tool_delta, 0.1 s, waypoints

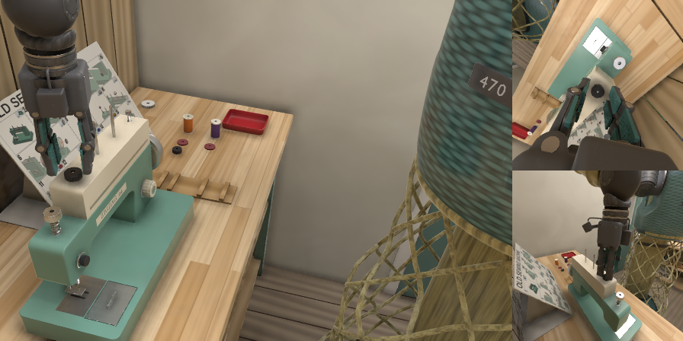R -250 402 569, 0 100 0, -98 0 -19, 37. Base. Camera 694, 5 58 81, 100 -9 0

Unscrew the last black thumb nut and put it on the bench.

R499501509500501499500 B500500499
